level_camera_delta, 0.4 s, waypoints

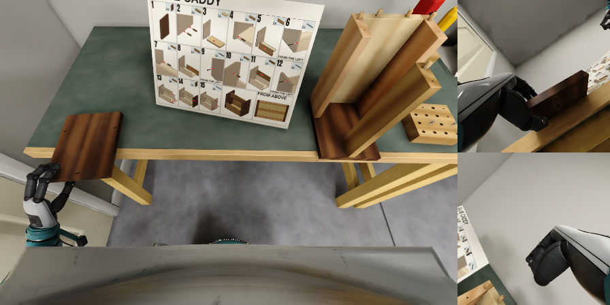R 299 117 431, -27 77 58, -32 -64 70, 0, tips 21 44 80, 18 46 124, 6 44 74. L -436 490 196, 22 0 98, 0 100 0, 49, tips 15 -15 125, 21 -78 126, 4 -80 125. Base. Head 0 62. Camera 1299, 0 88 47, 100 0 0

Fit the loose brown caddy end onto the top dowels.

R500500500t500500500i500502500m500500500 L506500526500500500489t500497500i500504500m500506500 B500500500
